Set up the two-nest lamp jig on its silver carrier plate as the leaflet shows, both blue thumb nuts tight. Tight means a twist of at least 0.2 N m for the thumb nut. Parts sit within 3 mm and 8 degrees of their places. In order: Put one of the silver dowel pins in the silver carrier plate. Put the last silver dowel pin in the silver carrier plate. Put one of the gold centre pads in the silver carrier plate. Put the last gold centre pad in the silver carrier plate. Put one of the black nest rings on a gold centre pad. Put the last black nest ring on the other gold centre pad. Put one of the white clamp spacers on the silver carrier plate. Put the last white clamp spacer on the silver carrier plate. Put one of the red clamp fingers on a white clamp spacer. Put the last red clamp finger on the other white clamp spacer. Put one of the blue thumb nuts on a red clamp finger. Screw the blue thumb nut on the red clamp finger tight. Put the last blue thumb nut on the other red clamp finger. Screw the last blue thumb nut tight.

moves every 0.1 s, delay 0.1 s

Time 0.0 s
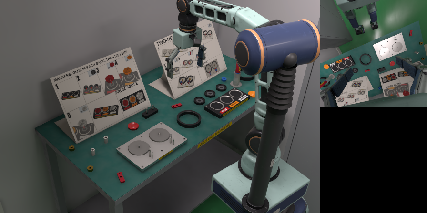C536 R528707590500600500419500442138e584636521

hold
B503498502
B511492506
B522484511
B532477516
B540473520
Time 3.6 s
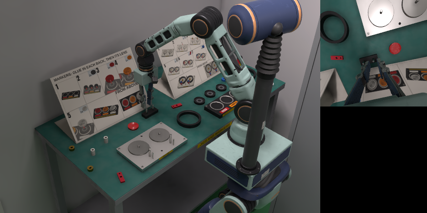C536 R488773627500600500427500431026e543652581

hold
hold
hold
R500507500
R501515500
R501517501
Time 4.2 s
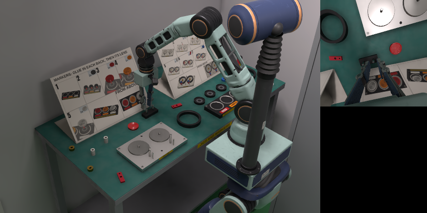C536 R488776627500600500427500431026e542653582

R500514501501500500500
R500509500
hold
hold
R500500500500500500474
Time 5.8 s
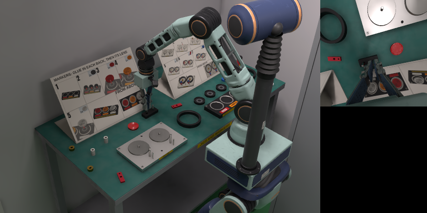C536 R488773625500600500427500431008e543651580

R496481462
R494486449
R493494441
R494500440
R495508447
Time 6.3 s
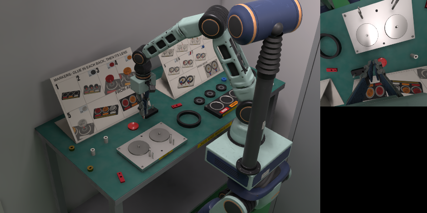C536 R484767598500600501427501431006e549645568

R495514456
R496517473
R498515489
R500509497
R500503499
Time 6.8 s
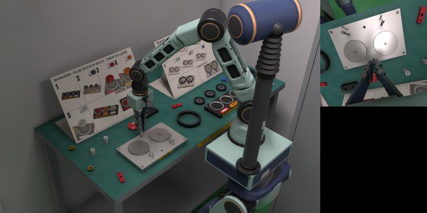C536 R483775585500600501427500431006e546646564

hold
hold
R500503501499500499500
R500506501
R500508501499500500500
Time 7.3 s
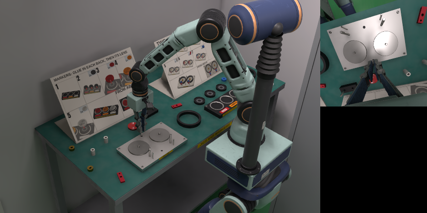C536 R483776585501600499427500431006e544647565

R500508500
R500508500
R500507500
R500504500
hold
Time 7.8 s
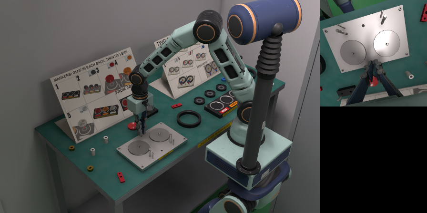C536 R483779585500600499427500431006e543648565

hold
R500502500500500500515
hold
hold
hold
hold
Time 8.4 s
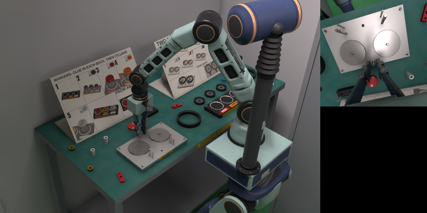C536 R483780585500600499427500431022e542648565

hold
R500495500
R500487500
R502479505
R503474513
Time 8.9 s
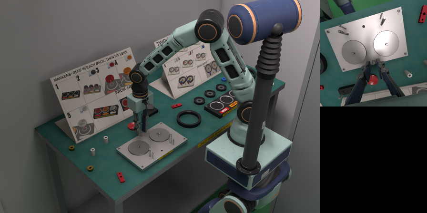C536 R483775586500600499427500431022e546646565

R506475525
R509480539
R512487550500500499503e504500512
R513493556e500502514
R513498555
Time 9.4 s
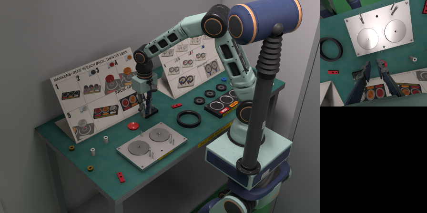C536 R488765608501600499427500431025e550645571

R513502555501500500500
R512507552
R510513543
R507517529
R503517514501500501500
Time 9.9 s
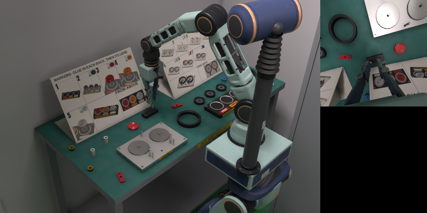C536 R495770633501600499428500431025e546650582

R501512505
hold
hold
hold
hold
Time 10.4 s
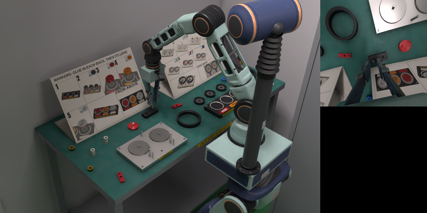C536 R495773634500600500428500431025e545651583

R501508500
R501515500
R500518500
R500515500
R500509500
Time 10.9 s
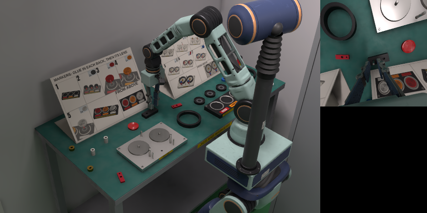C536 R495780634500600500428500431025e543653585

hold
hold
R500499500500500500475
hold
hold
hold
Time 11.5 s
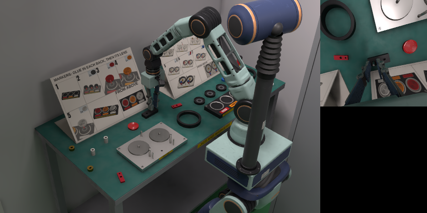C536 R495781634500600500428500431011e542654586

hold
hold
hold
hold
R500490500
R501480497
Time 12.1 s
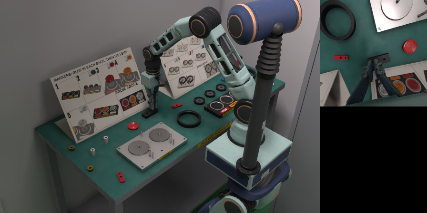C536 R495780634500600500428500431006e543653585

R502473488
R503472476
R506475460
R508482445
R509489439
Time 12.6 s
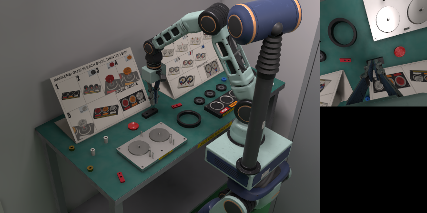C536 R497766620499600501427500431006e554643573

R509494437
R509497437
R509500436
R509504437
R509508438
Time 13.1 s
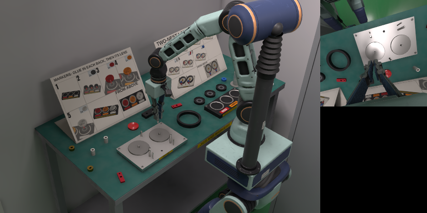C536 R502764585500600501427500431006e567638561

R508515446
R506521457
R503521473
R501517488
R501510497
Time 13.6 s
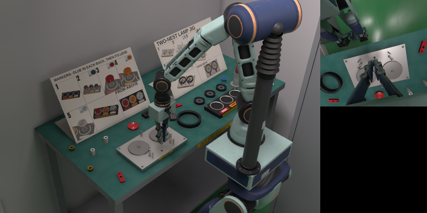C536 R505773562500600500428500431006e563639557

hold
R500500500
hold
hold
R499502500
R499505499
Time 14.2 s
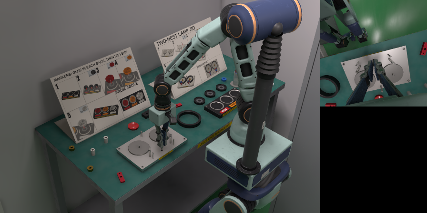C536 R505775562500600500427500431006e562639558

R500507499
R500508499
R500507500
R500506500
R500504500
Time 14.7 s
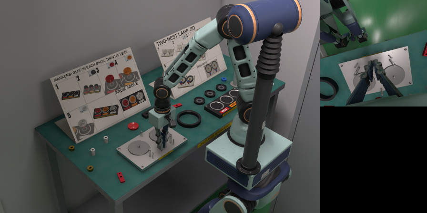C536 R505779562500600500427500431006e559640558

hold
hold
R500501500500500500515
hold
hold
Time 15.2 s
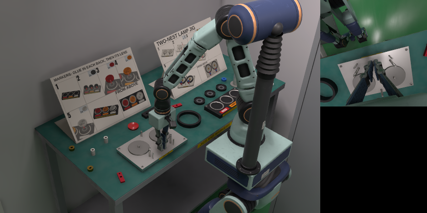C536 R505780562500600500427500431013e559640558

hold
hold
hold
R500494500
R500485500
R494476498
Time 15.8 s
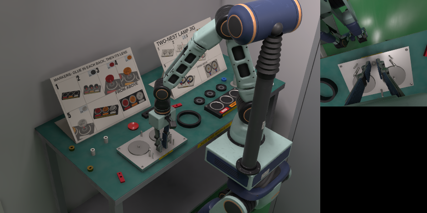C536 R505778562500600500427500431022e561639558

R485471495
R472473491500500500505
R458478487
R448484484500500499505
R443489482
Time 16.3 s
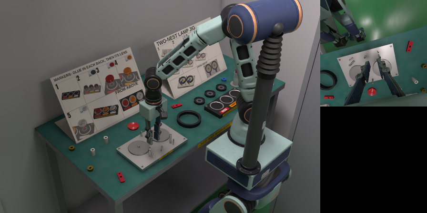C536 R490764557500600500427500431028e557641556

R441494480500500500504e459519490
R442497481e459522488
R440500480500500501503e457526490
R440504481
R443511482
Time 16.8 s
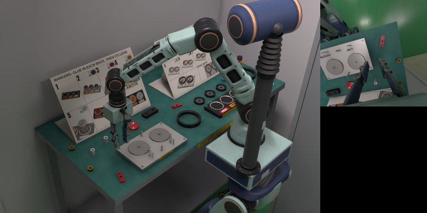C536 R458762547501600500428501431036e533655551

R447519483500500502503
R454528486500501502504
R466536490
R480534494
R491525497
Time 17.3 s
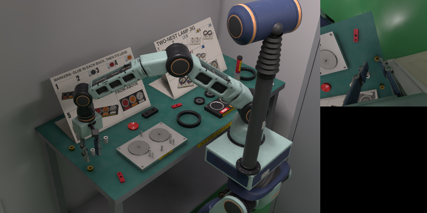C536 R434776540501600501427502432040e514675547

R497514499
R500506500
hold
hold
hold
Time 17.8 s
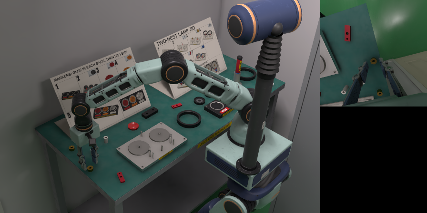C536 R433781539500600501427500432040e513676547

R500507501499499500500
R500513500
R500515500
R500512500
hold
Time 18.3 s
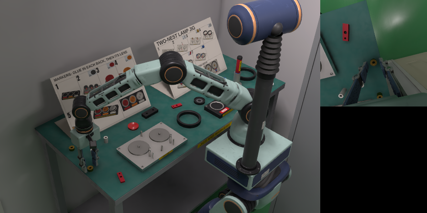C536 R433786539500600500428500431040e512679547

R500502501
hold
R500500500500500500472
hold
hold
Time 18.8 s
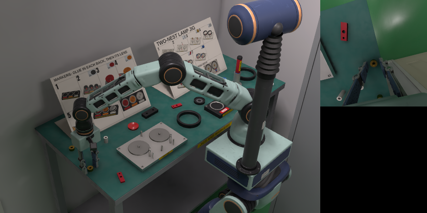C536 R433787539500600500428500431034e512679547

hold
hold
hold
hold
hold
R501491501
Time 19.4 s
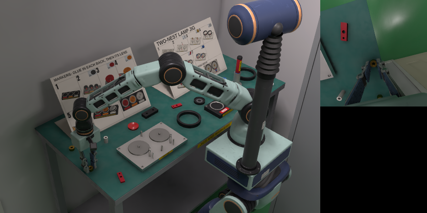C536 R433787539500600500428500431022e512679547

R505481504
R516473511
R528471519
R539473527
R545479531
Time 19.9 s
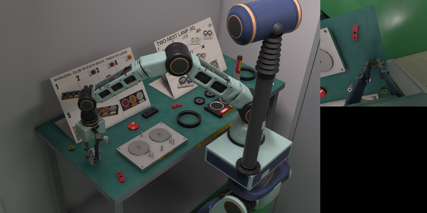C536 R442775545499600500428499431022e523663552

R548485533
R549488533
R550491534
R549493534
R549495535
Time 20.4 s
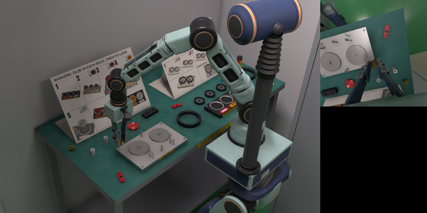C536 R468768563499600499428499431022e544647559

R549497534
R549502533
R548506533
R540512528
R531518521
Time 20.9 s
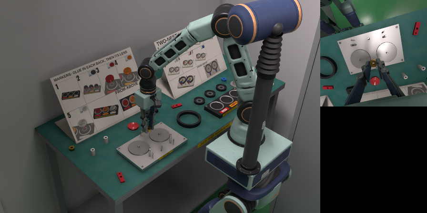C536 R495769582499600499427499431022e559640564

R518519513
R508516506
R502509502
hold
hold
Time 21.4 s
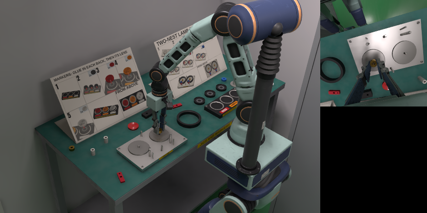C536 R502776586500600499427500431022e558641566

hold
R500502500501500500500
R500505500
R500507500
R500507500
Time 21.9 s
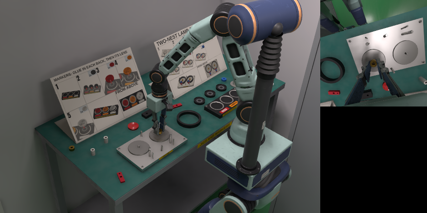C536 R502778586500600500427500431022e556642566

R500507500
R500506500
hold
hold
R500501500500500500514
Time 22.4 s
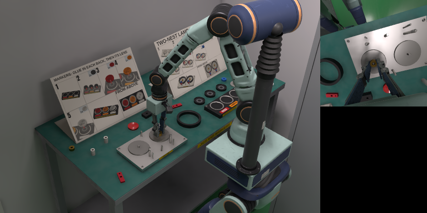C536 R502780586500600500427500431022e554642566

hold
hold
R500500500
R500499500
R499490499500499500500
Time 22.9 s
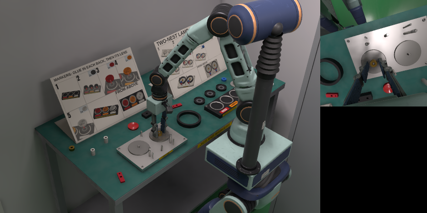C536 R502780586500600500427500431036e555642566

R497480498500497500500
R488473493501491501500
R476472487502484502500
R462477479502474503500
R452485473502466503500
